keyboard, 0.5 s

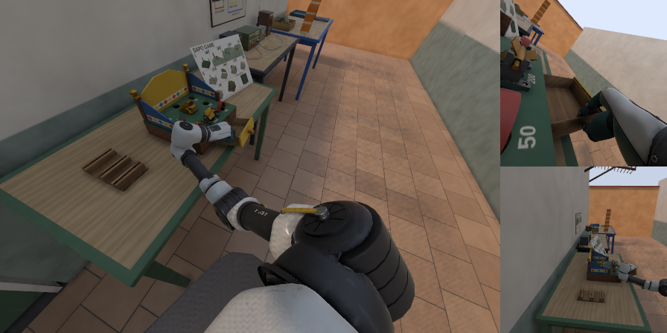R -48 512 565, 39 87 29, 72 -49 50, 0, tips 4 44 121, 23 47 124, 9 56 127, -9 41 58, -20 39 54. Base. Head -46 46. Camera 573, 7 78 63, 100 -9 0

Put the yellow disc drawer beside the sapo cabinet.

> a8 r2
